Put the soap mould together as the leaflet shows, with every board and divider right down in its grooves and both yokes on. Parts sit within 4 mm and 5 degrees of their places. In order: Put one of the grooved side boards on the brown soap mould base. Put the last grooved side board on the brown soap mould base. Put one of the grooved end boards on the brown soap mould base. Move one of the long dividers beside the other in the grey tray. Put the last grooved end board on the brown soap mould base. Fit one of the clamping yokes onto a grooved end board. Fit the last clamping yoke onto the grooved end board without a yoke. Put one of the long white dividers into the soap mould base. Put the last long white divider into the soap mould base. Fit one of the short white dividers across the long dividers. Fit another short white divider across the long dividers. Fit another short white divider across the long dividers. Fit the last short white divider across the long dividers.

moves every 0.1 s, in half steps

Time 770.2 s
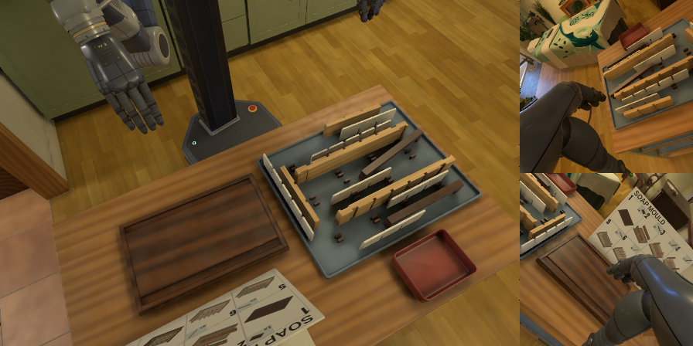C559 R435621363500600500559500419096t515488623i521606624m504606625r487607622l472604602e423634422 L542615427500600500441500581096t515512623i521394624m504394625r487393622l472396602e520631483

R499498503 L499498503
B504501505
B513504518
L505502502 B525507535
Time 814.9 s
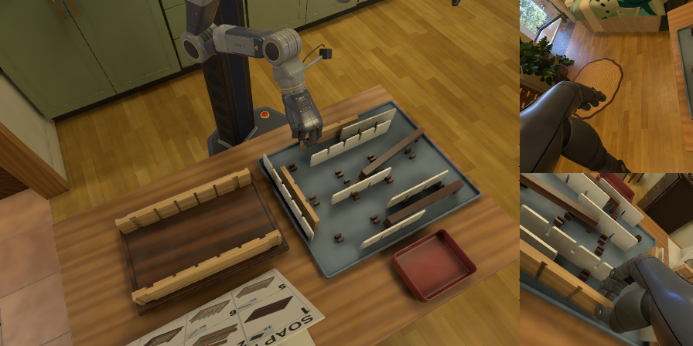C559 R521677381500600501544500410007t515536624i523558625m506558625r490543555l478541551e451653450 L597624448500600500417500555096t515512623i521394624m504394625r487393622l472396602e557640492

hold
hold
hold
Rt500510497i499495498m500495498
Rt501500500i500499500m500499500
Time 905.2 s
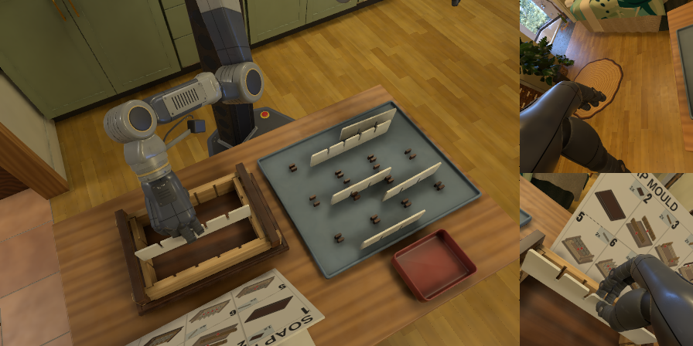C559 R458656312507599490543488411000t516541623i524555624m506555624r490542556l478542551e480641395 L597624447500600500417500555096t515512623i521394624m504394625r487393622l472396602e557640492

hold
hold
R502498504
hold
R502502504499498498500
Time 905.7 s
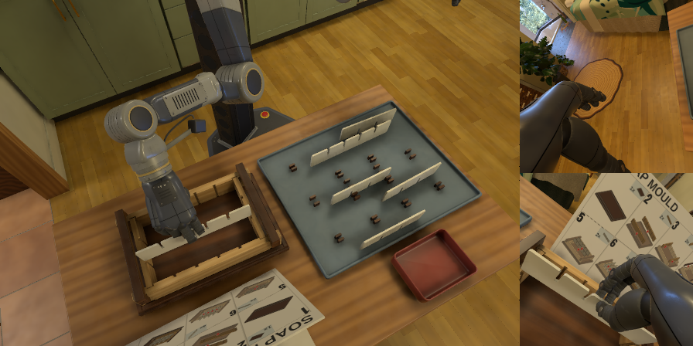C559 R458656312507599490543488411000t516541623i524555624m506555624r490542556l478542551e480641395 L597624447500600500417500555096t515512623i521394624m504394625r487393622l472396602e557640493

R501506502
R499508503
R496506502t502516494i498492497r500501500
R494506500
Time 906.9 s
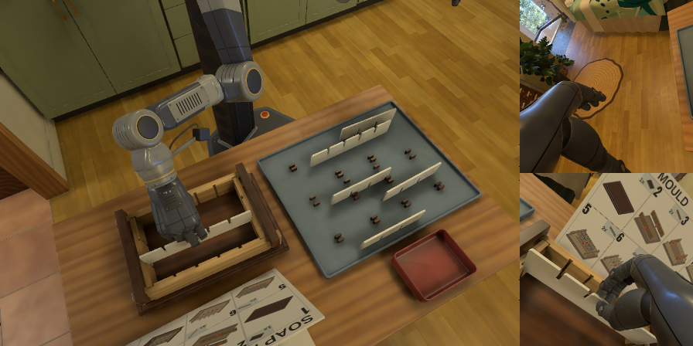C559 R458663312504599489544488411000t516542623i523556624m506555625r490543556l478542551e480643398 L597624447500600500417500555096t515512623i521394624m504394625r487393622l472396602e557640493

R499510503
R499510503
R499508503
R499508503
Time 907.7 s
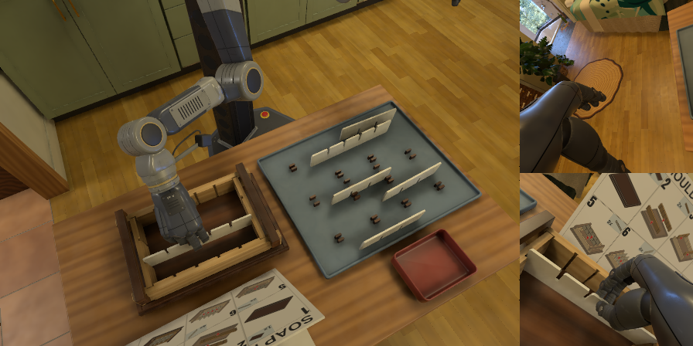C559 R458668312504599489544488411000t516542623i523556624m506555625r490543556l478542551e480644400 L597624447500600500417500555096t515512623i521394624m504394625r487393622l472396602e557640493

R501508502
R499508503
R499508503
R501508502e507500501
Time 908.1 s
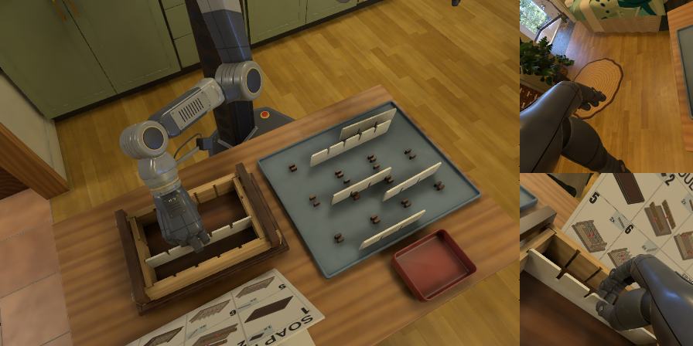C559 R458670312505599489544488411000t516542623i523556624m506555625r490543556l478542551e479645401 L597624447500600500417500555096t515512623i521394624m504394625r487393622l472396602e557640493

R501508502
R501504502
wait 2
Rt502510496i499494498m500496498
Rt500502499i500499499m500499499
Rt500499500i500501500m500501500
Rt500498500i500502500m500502500
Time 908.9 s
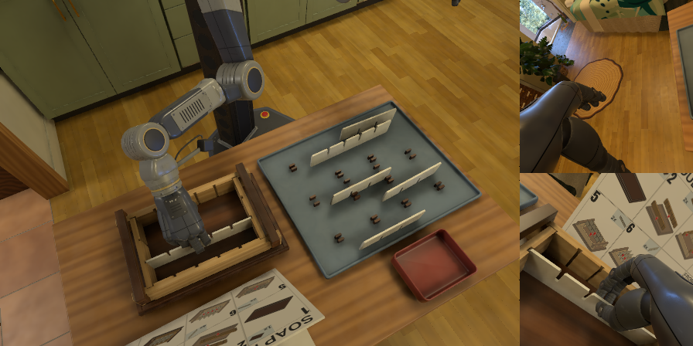C559 R458671312504599489544488411001t516540623i524557624m506556625r490543556l478542551e480645401 L597624447500600500417500555096t515512623i521394624m504394625r487393622l472396602e557640492

Rt500497500i500503500m500503500
R499500503t500498500
Ri500501500
Rt500497500m500502500r500499502l500500502
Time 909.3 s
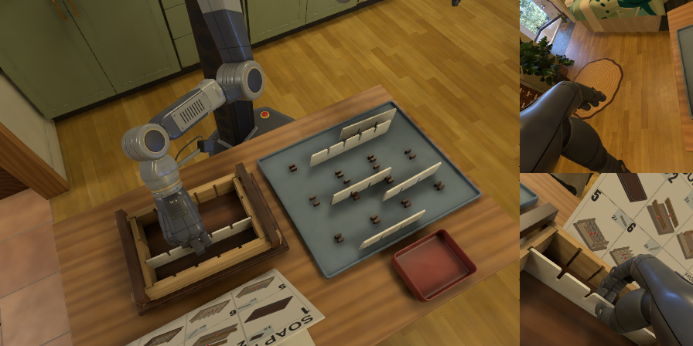C559 R458672311504599489544488411006t515538623i524559624m506559625r490543556l478542551e480645401 L597624447500600500417500555096t515512623i521394624m504394625r487393622l472396602e557640492

Rt500496501i500501501r500498506l501498505
Rr500499504l501497506
Rm500501501l500499503
Rt500499501r500498503l500500502
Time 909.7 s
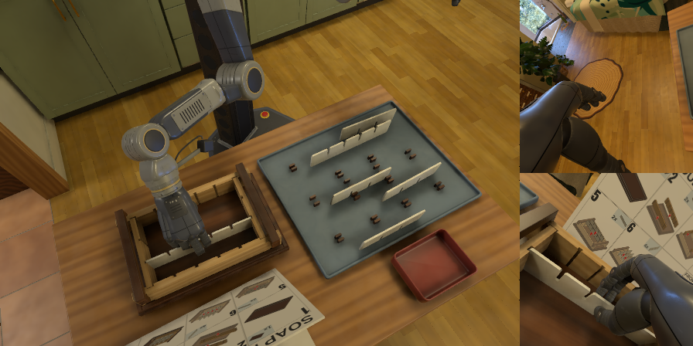C559 R458672312504599489544488411012t515534624i524560625m506561625r490541561l478540556e480645401 L597624447500600500417500555096t515512623i521394624m504394625r487393622l472396602e557640492

Rr500498504l500500502
R499490503t500499500
R501470502r500500502
R503448503l500500501
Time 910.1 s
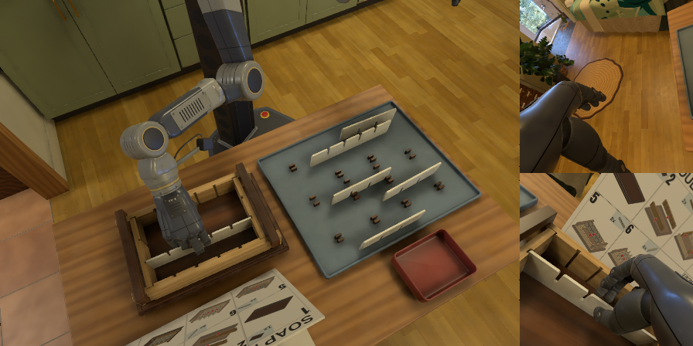C559 R458669311505599489544488411013t515533624i524560625m506561626r490539565l478540558e480644401 L597624447500600500417500555096t515512623i521394624m504394625r487393622l472396602e557640492

R508436508r500501501
R521436519r500501501
R551452539l501499501
R573472556
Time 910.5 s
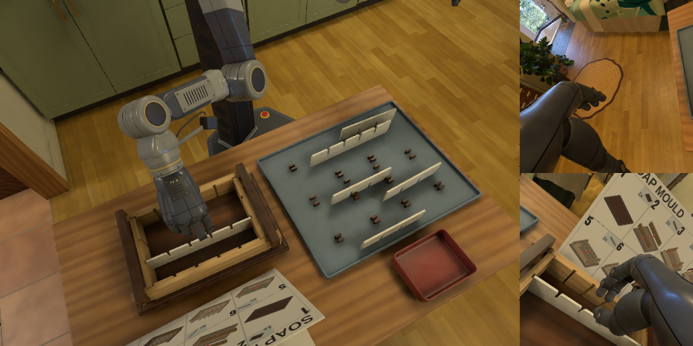C559 R464657315504599488544488411013t515533624i524560625m506561626r490540566l478540559e483644401 L597624447500600500417500555096t515512623i521394624m504394625r487393622l472396602e557640492

R582488565
R583496567502500499500
R583500567
R584500565503500501500
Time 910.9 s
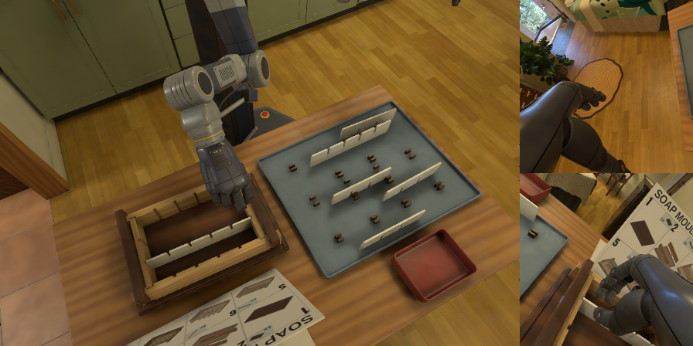C559 R483655330504599489544488411013t515533624i524560625m506561626r490540566l479539560e484650418 L597624448500600500417500555096t515512623i521394624m504394625r487393622l472396602e557640492

R584500565
R584500565502500499500
R582500565
R581500564
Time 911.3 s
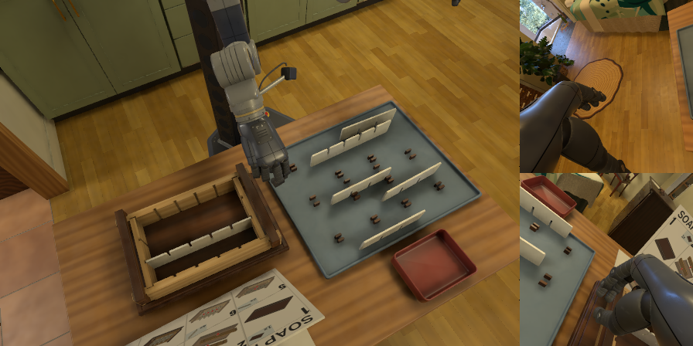C559 R501655344503599490544489411013t515533624i524560625m506561626r490540566l479539560e478654431 L597624448500600500417500555096t515512623i521394624m504394625r487393622l472396602e557640492

R582500565502500499500
R584500565
R585500564502498499500
R585498562
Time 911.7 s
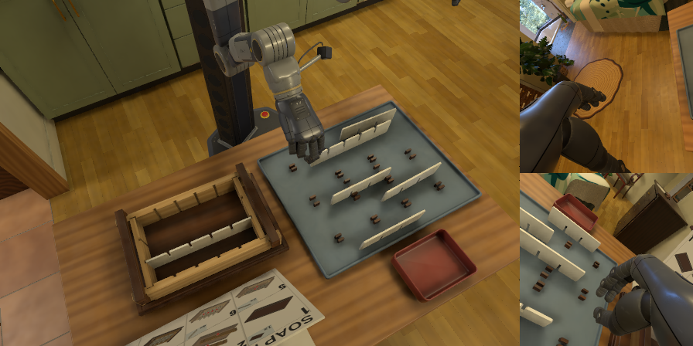C559 R520656358504599491544490411013t515533624i524560625m506561626r490540566l479539560e473655436 L597624448500600500417500555096t515512623i521394624m504394625r487393622l472396602e557640492

R584496565502500499500
R584500565
R584508565503500501500
R577524559
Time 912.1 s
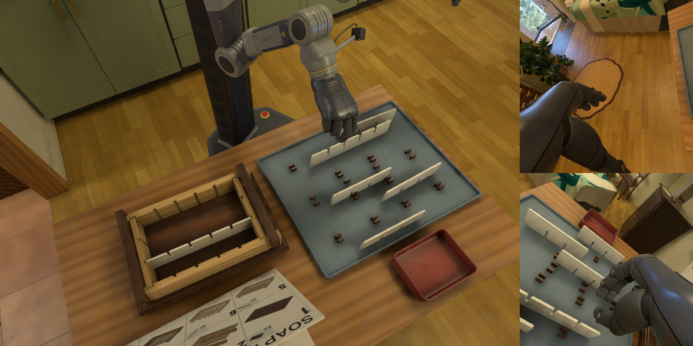C559 R539656371503600492544491411013t515533624i524560625m506561626r490540566l479539560e476655436 L597624448500600500417500555096t515512623i521394624m504394625r487393622l472396602e557640492

R561548546
R540562533
R519554518
R505538507
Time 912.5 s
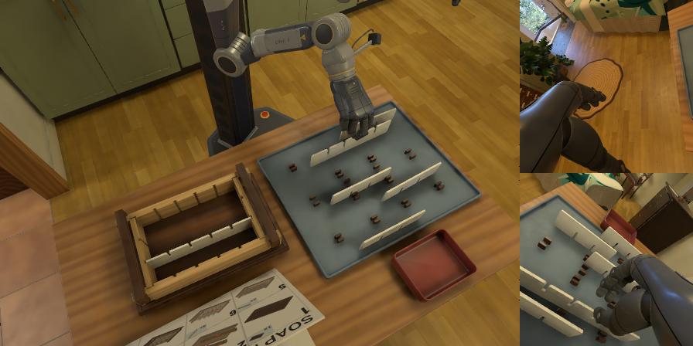C559 R549668379503600492544492411013t515533624i524560625m506561626r490540566l479539560e473655437 L597624448500600500417500555096t515512623i521394624m504394625r487393622l472396602e557640492

R498518501
R498504501
hold
R496498502502500499500
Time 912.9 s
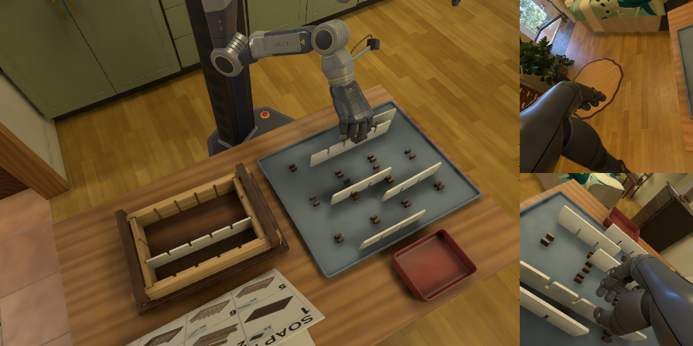C559 R549670379503600492544492411013t515533624i524560625m506561626r490540566l479539560e472655438 L597624448500600500417500555096t515512623i521394624m504394625r487393622l472396602e557640492

hold
hold
hold
R503508501t500501500i500499500m500498500
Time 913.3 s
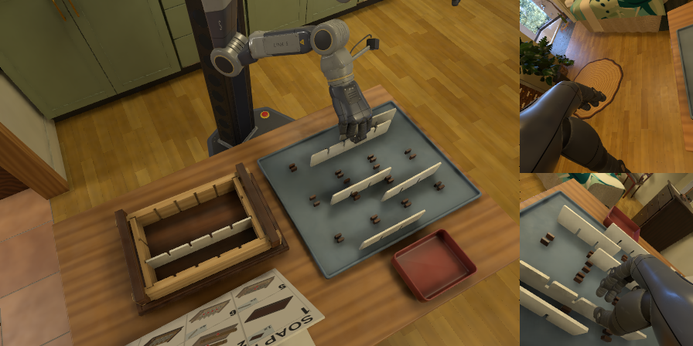C559 R549670379504600493544492411013t515533624i524560625m506561626r490540566l479539560e472655438 L597624448500600500417500555096t515512623i521394624m504394625r487393622l472396602e557640492

R504518500497498499500t500503499i500498499m500498499
R501522502t501509498i499495499m500495498r500500498l500500498
R499522503500500500500t500502500i500499500m500498500r499500500l500500499
R501518502t500506498i500497499m500497499r500500499l500500499
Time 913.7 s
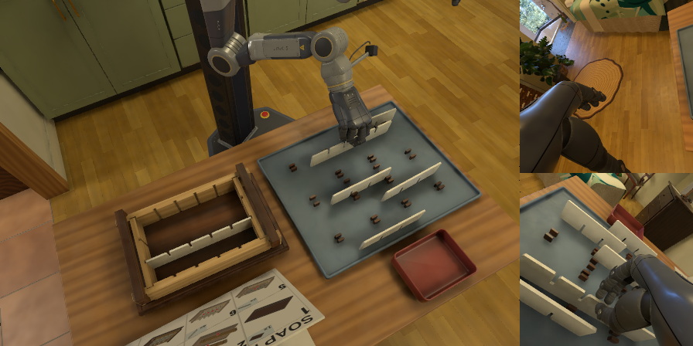C559 R550675379504600493545492411004t516538623i523557625m506557625r490540565l479539559e470655438 L597624448500600500417500555096t515512623i521394624m504394625r487393622l472396602e557640492

R501512502t499496501i501502501m500502501r500500501l500500501
R499506503i500502501
hold
Rt500498501
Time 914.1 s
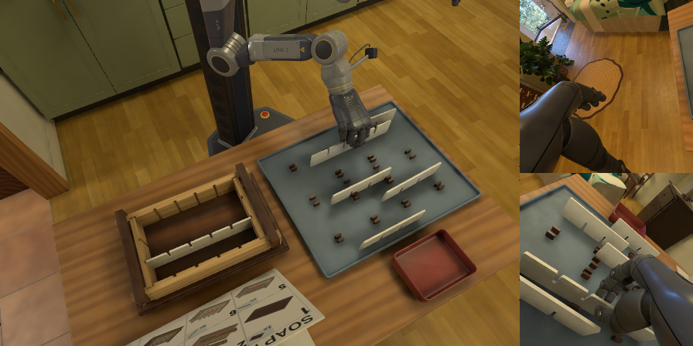C559 R550677379504600493545492411009t515535624i524559626m506559625r490540566l479539559e469655438 L597624448500600500417500555096t515512623i521394624m504394625r487393622l472396602e557640492

R498498501
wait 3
R497498499
hold
hold
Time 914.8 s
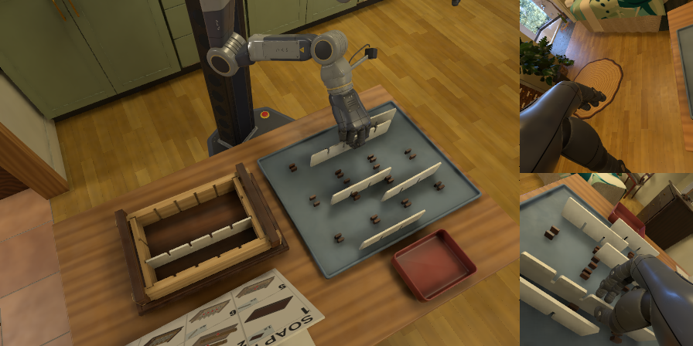C559 R550677379504600493545492411010t515534625i523559626m506559625r490540566l479539559e469655438 L597624448500600500417500555096t515512623i521394624m504394625r487393622l472396602e557640492

hold
Rt500506500i500494500m500495500
hold
Rt500506500i500493500m500495500
Rt500502499i500497499m500499499
